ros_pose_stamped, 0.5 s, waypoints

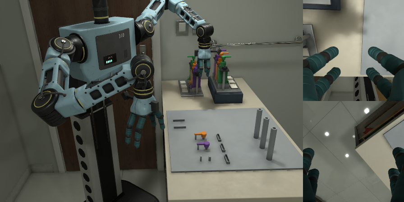R 471 -231 247, 0 0 -100, 0 100 0, 112, tips 19 -66 131, 19 66 131, -19 66 131, -19 -66 131. L 298 456 216, -1 1 -100, 61 -79 -1, 42, tips 19 29 131, 19 -30 131, -19 -29 131, -19 29 131. Base. Camera 980 -804 720, -58 69 -43, 78 63 -4
right_pose: {position: {x: 0.4705, y: -0.2311, z: 0.2471}, orientation: {x: 0.000, y: -1.000, z: 0.001, w: 0.001}}
right_gripper: {position: 0.1117}
right_thumb: {thumb_x: 0.0186, thumb_y: -0.0659, thumb_z: 0.1312}
right_index: {index_x: 0.0186, index_y: 0.0657, index_z: 0.1312}
right_middle: {middle_x: -0.0186, middle_y: 0.0657, middle_z: 0.1312}
right_ring: {ring_x: -0.0186, ring_y: -0.0657, ring_z: 0.1312}
left_pose: {position: {x: 0.2979, y: 0.4563, z: 0.2161}, orientation: {x: -0.947, y: -0.322, z: 0.002, w: 0.007}}
left_gripper: {position: 0.0424}
left_thumb: {thumb_x: 0.0190, thumb_y: 0.0289, thumb_z: 0.1308}
left_index: {index_x: 0.0186, index_y: -0.0296, index_z: 0.1309}
left_middle: {middle_x: -0.0186, middle_y: -0.0289, middle_z: 0.1308}
left_ring: {ring_x: -0.0186, ring_y: 0.0288, ring_z: 0.1309}
base: {forward: 0.0000, left: 0.0000, turn_left: 0.000}

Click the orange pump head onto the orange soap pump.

right_pose: {position: {x: 0.4706, y: -0.2310, z: 0.2471}, orientation: {x: 0.000, y: -1.000, z: 0.000, w: 0.001}}
left_pose: {position: {x: 0.4153, y: 0.3024, z: 0.1640}, orientation: {x: -0.945, y: -0.327, z: -0.002, w: -0.001}}
left_thumb: {thumb_x: 0.0190, thumb_y: 0.0288, thumb_z: 0.1306}
left_index: {index_x: 0.0186, index_y: -0.0294, index_z: 0.1309}
left_middle: {middle_x: -0.0186, middle_y: -0.0287, middle_z: 0.1309}
left_ring: {ring_x: -0.0186, ring_y: 0.0293, ring_z: 0.1307}
